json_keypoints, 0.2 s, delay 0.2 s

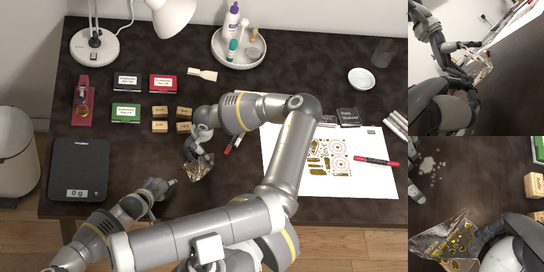R 513 -407 797, -56 -6 -83, 82 8 -56, 81, tips 12 -9 104, 18 84 106, 3 86 105, -11 87 103, -23 86 87. L 519 -258 762, 6 -37 -93, -16 91 -38, 0, tips 27 -66 80, 24 -92 102, 5 -33 54, -8 -32 50, -18 -32 46. Camera -20 426 2360, 31 -48 -82, -72 -68 12
{"right": {"points": [579.7, -400.2, 896.1, 471.3, -411.5, 825.0, 554.1, -403.3, 768.5], "thumb": [12.2, -8.8, 103.6], "index": [17.7, 83.7, 105.9], "middle": [3.1, 85.5, 105.2], "ring": [-10.8, 87.3, 102.7], "little": [-23.4, 85.7, 87.0]}, "left": {"points": [511.8, -213.6, 873.7, 517.8, -248.9, 758.7, 521.0, -267.2, 766.2], "thumb": [27.3, -65.5, 79.5], "index": [23.9, -92.1, 101.8], "middle": [4.6, -33.4, 53.6], "ring": [-8.4, -31.9, 49.6], "little": [-18.4, -31.7, 45.6]}}

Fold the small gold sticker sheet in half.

{"right": {"points": [583.4, -400.2, 890.0, 477.3, -411.3, 818.0, 553.3, -403.6, 764.9], "thumb": [12.3, -4.1, 104.9], "index": [17.6, 83.6, 105.6], "middle": [3.0, 81.5, 105.3], "ring": [-10.8, 82.3, 102.3], "little": [-23.2, 82.6, 88.6]}, "left": {"points": [512.2, -213.7, 873.9, 518.2, -248.9, 758.9, 521.4, -267.2, 766.4], "thumb": [27.3, -65.7, 79.3], "index": [23.7, -91.6, 102.2], "middle": [4.1, -33.3, 53.5], "ring": [-8.4, -32.0, 49.4], "little": [-18.5, -31.1, 46.2]}}
